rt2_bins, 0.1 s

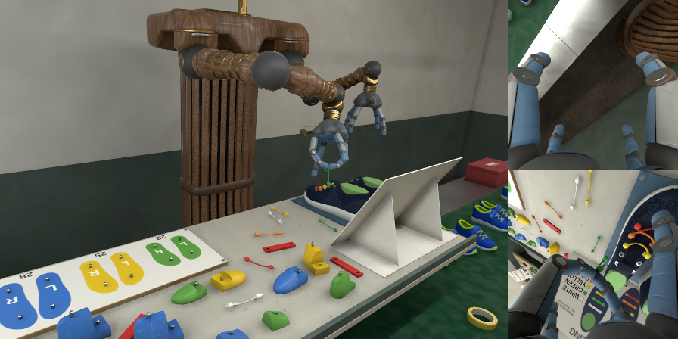R 536 33 176, 35 -38 -86, 50 85 -17, 0, tips 0 -8 163, 131 0 169, 0 9 163, -131 0 169. L 267 607 219, 0 0 -100, 0 -100 0, 195, tips 0 110 179, 110 0 179, 0 -110 179, -110 0 179. Base. Camera 1336 -947 557, -74 60 -31, 62 79 4

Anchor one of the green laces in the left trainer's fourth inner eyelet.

0 130 131 124 138 143 125 255 128 128 128 128 128 128 128 128 128 128 128 128 128 127 128 128 128 128 0 128 128 128 128 128 128 128 128 128 128 128 128 128 128 128
